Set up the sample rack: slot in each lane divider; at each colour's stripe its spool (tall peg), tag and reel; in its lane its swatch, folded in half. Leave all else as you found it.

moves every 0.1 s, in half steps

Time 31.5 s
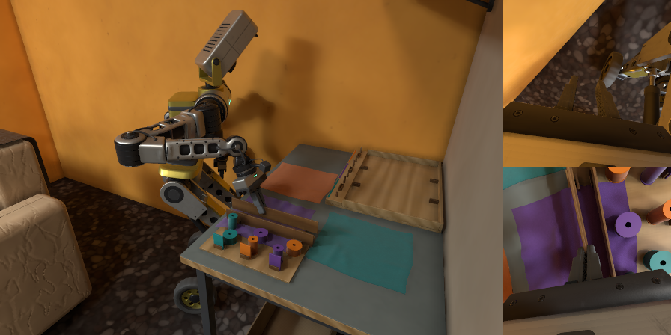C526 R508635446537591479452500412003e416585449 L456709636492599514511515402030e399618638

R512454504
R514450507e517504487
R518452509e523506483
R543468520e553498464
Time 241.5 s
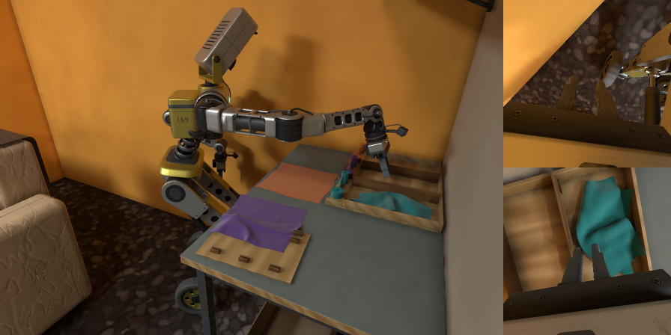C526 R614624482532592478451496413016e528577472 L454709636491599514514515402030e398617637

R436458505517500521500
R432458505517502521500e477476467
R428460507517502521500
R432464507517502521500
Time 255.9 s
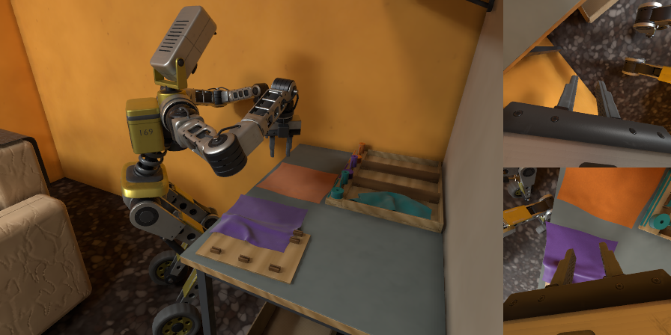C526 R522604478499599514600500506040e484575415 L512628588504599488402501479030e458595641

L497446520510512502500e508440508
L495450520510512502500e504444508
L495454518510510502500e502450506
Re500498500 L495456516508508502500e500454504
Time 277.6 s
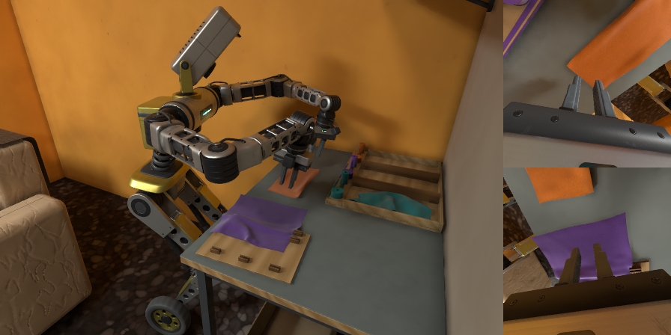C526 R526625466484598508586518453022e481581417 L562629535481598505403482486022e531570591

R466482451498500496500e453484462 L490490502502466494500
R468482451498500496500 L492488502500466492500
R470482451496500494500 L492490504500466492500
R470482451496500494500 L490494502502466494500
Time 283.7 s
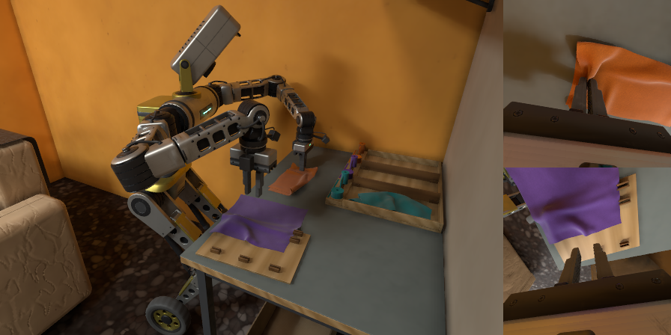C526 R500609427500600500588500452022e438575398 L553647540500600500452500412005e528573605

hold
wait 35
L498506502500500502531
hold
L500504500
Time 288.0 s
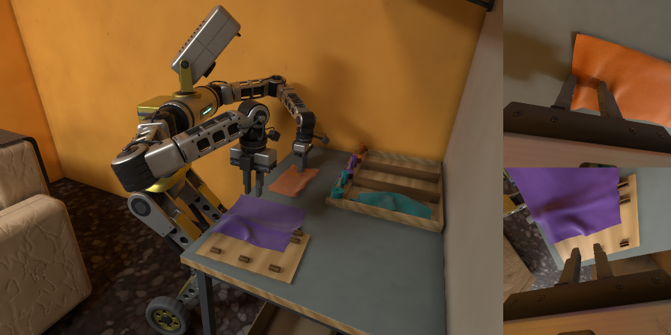C526 R500609427500600500588500452022e438575398 L552647540500600500452500412036e528573605

L498488502496498502500
hold
L498494498498500500500
hold
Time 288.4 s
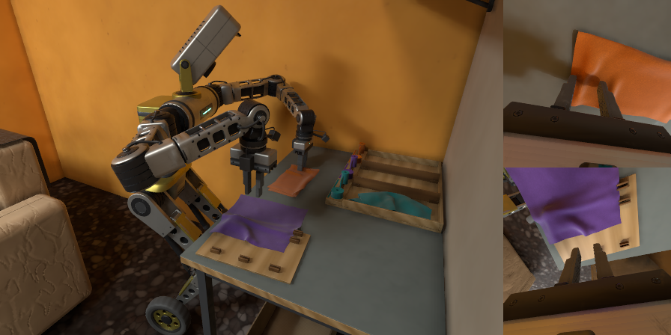C526 R501609427499600500588500452022e438575398 L552646540499600498452498412036e527573606

hold
L509500514500500500518
L517500527
L511506522
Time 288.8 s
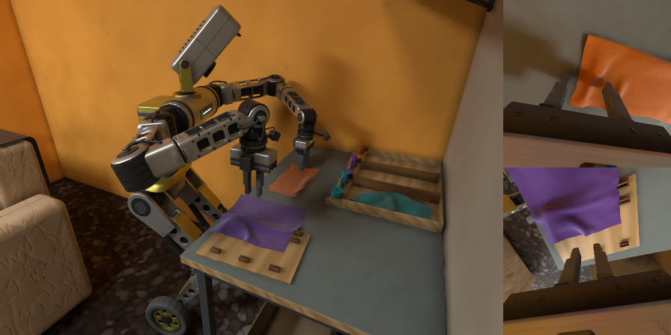C526 R501609427500600500588500452022e438575398 L554646543499600498453498412054e527573608

L502510508
L500508500
hold
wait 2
L498502500
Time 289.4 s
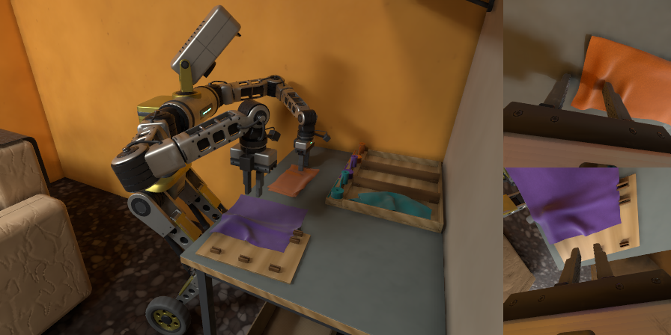C526 R501609427499600500588500452022e438575398 L554647544499600498452498412054e527574609

L498506500
L500508500
L500508500
L500508500
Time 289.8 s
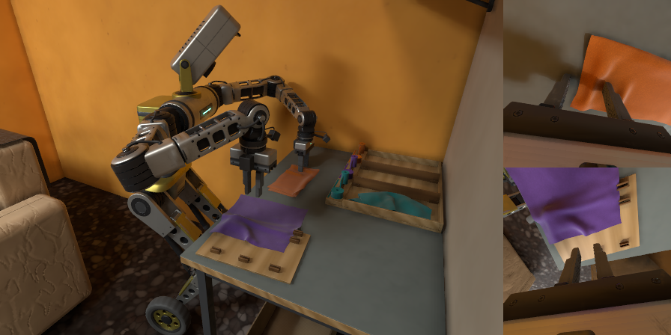C526 R500609427500600500588500452022e438575398 L554648544499600498452497412053e527574609

L500510500
L500508500
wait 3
L498508496500500500488
L494508490498500502500
L492508488496500504500
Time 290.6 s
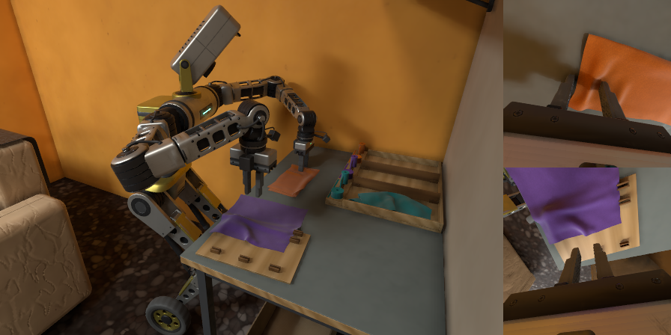C526 R500609427500600500588500452022e438575398 L554648543498600497452496412042e527574608

hold
hold
hold
hold
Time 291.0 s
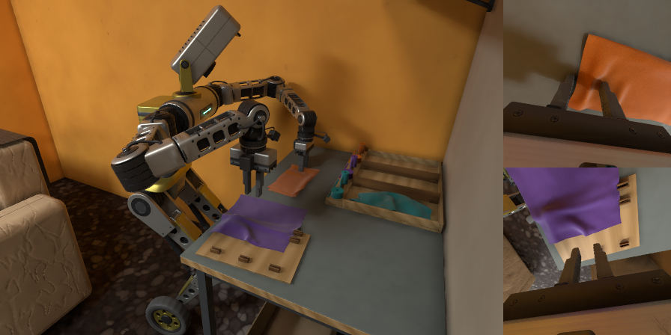C526 R500609427500600500588500452022e438575398 L554648543498600497453496412042e527574608

hold
L494508490498500502489
L491506486
L492506488
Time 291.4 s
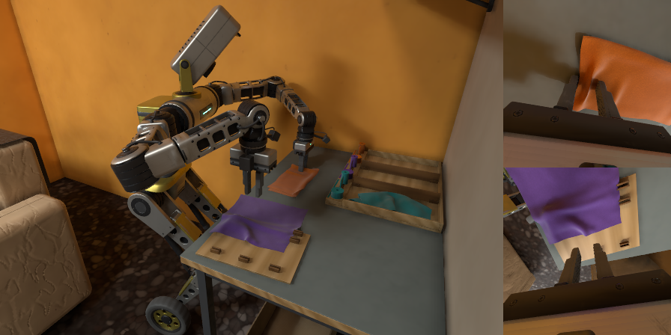C526 R500609427500600500588500452022e438575398 L553648541498600496453496412031e527574607

hold
L496506496
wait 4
L494506496498500500490
L492508490
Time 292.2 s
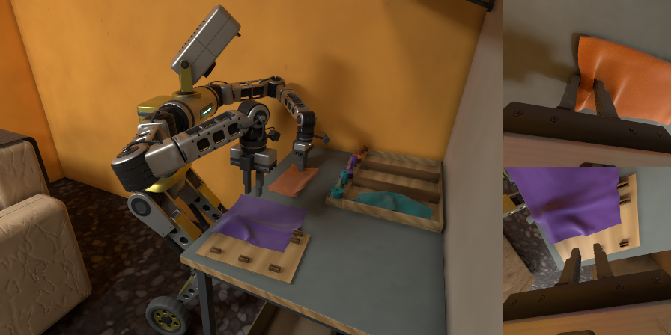C526 R500609427500600500588500452022e438575398 L552648540498600495453495412021e527575607

L492508490
hold
hold
L496508498
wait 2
L496506496502502502490
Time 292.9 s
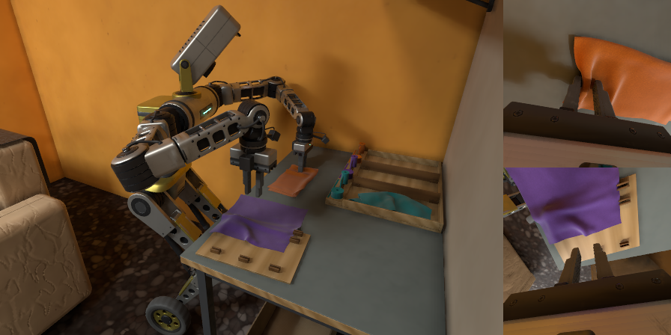C526 R500609427500600500588500452022e438575398 L552648539498600495453495412021e527575607

L492506492
hold
L496506496
hold
hold
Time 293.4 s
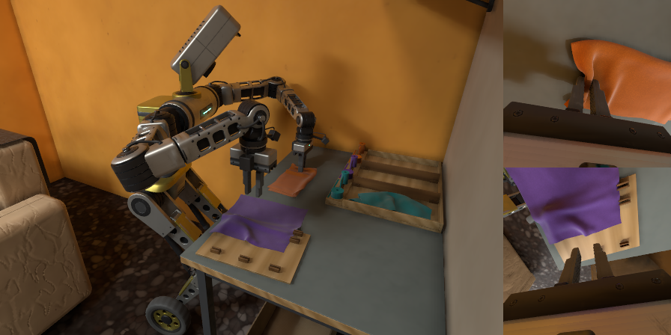C526 R500609427500600500588500452022e438575398 L552648538498600496452496412011e528575606

hold
hold
L496506496498500500494
L494504494498500500494
L492504494500500502500
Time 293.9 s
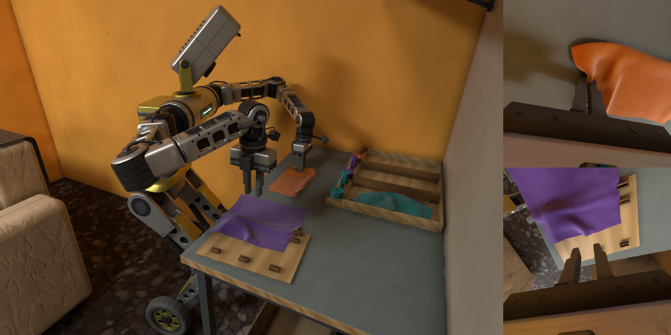C526 R501609427500600500588500452022e438575398 L551648538498600496452495412004e528575606

L494504494
hold
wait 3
L498498500
L498492500
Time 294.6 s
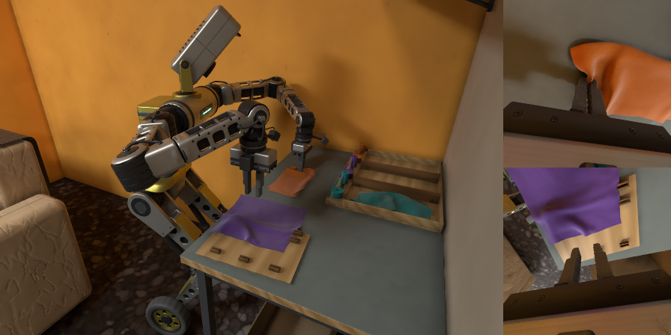C526 R501609427499600500588500452022e438575398 L551647538497600496452495412004e528575605

L500486500500500500500
L502482500
L502470500502500498500
L500454498504500498500
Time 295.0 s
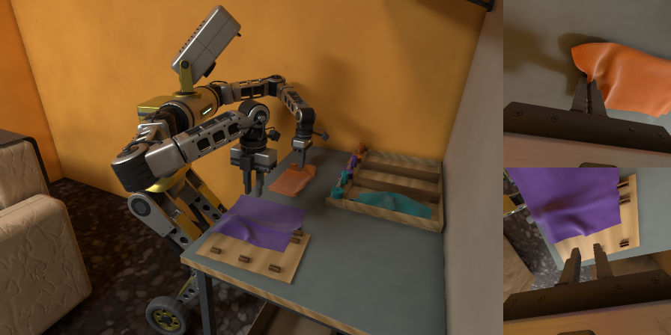C526 R501609427499600500588500452022e438575398 L551642538498600497452497412004e528573606

L498448494504500498500
L498450492504500498500
L494452488
L489452482502500500500
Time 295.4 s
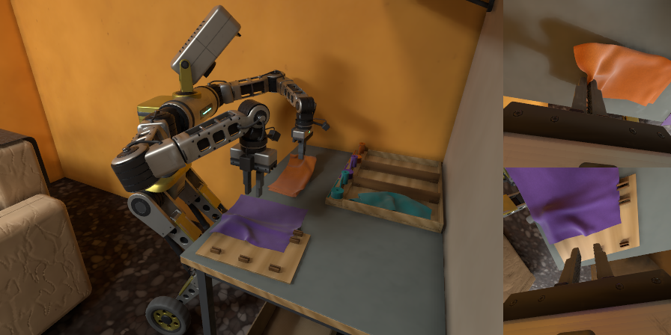C526 R501609427499600500588500452022e438575398 L550631535499600499452499412004e528568604

L487454477
L487456477e499472482
L487454477
L487456477
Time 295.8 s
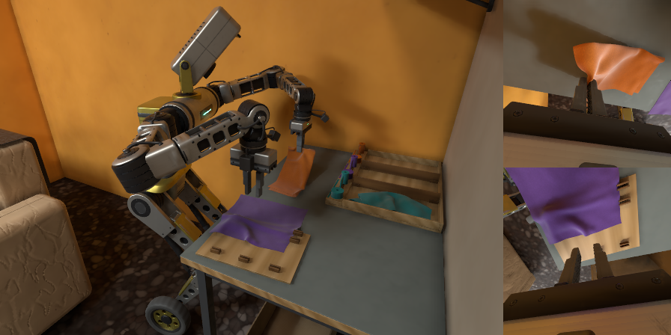C526 R501609427500600500588500452022e438576398 L547621530499600500452499412004e528562600

L493472486
hold
hold
hold
hold
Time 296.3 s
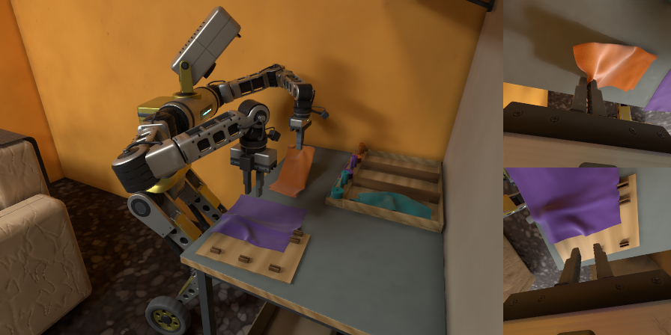C526 R501609427500600500588500452022e438576398 L546619529499600500452499412004e528561599

L492478488
L483454475
L481444469
L483446467
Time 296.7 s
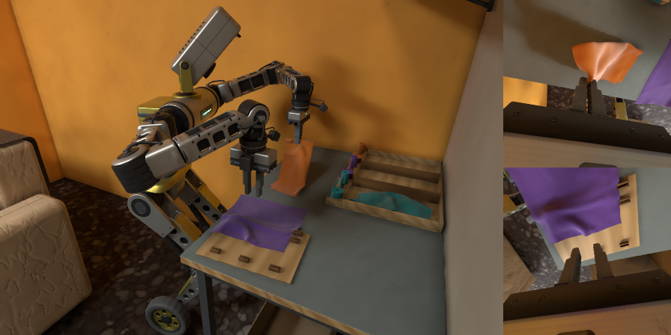C526 R501609427499600500588500452022e438576398 L543610524499600500452499412004e527557595

L485448467
L485448471e495468474
L497450474496492494500
L509452474492484490500
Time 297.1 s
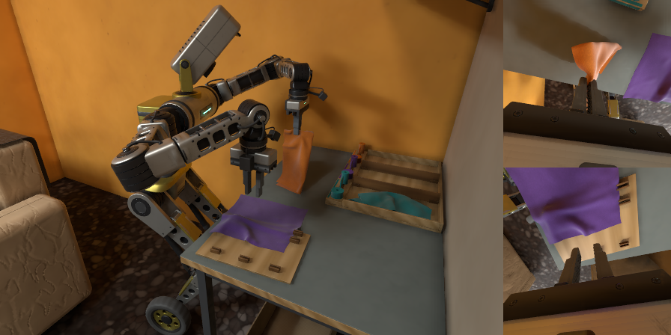C526 R500609427499600500588500452022e438575398 L542599518502600498456499410004e527551590

L515454473490482488500
L515454473490482488500
L513452473491482486500
L513454473490482488500
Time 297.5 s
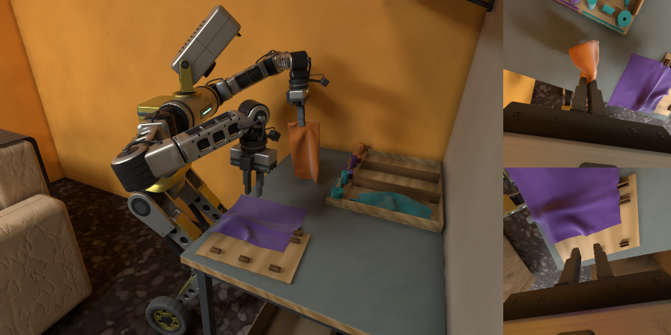C526 R501609427499600500588500452022e438575398 L545588512512599492468497405004e525546587

L517468481490478490500
L522482491488476494500
L526486497488476496500
L526486497488476496500e494490506
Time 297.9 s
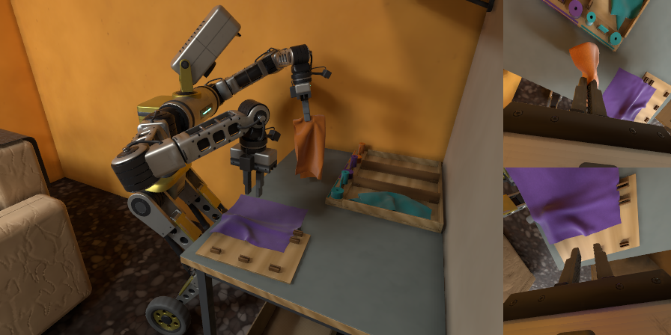C526 R501609427499600500588500452022e438575398 L550584510519597487485490402004e524544586

L526486497488476496500
L526484497488476496500
L526482497488476494500
L524482497488476494500
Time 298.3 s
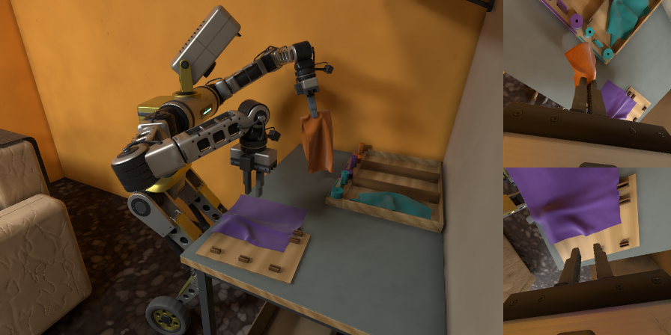C526 R501609427500600500588500452022e438576398 L555580509526595483502482402004e523542587

L526482497488476496500
L528482497488476496500
L526482497490476496500
L524482497490476496500
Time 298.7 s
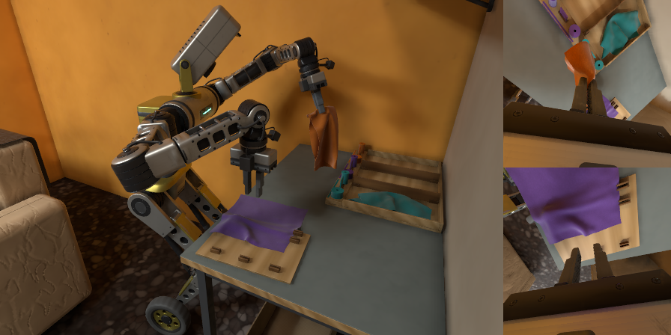C526 R501609427500600500588500452022e438576398 L561577509532593480519474405004e522541587

L524484499488476494500
L524486501488476494500
L530488507486476497500
L536494511484478499500
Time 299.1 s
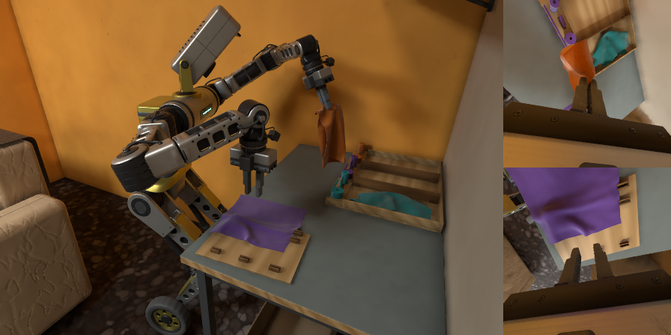C526 R500609427500600500588500452022e438576398 L567574509538590478534464413004e522541587

L539500514484478499500e499504514
L537500514484478499500
L538496512484478499500
L539496514484478499500
